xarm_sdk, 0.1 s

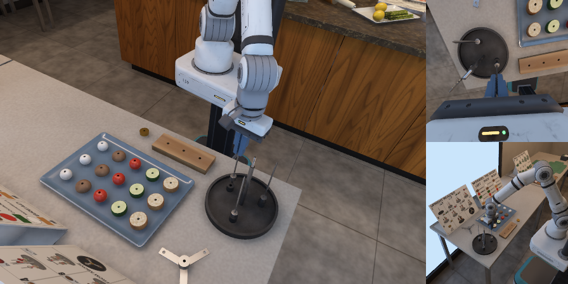R 432 336 178, 0 0 -100, 0 -100 0, 3. Base. Camera 931 534 708, -63 -35 -70, -57 82 10
arm.set_servo_cartesian([431.5, 336.3, 177.7, 179.9, 0.1, 0.0])
arm.set_gripper_position(25)
base.move(0.0, 0.0, 0.0)

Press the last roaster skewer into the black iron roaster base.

arm.set_servo_cartesian([431.8, 336.8, 177.1, 179.9, 0.1, 0.0])
arm.set_gripper_position(2)
base.move(0.2, 0.0, 0.0)
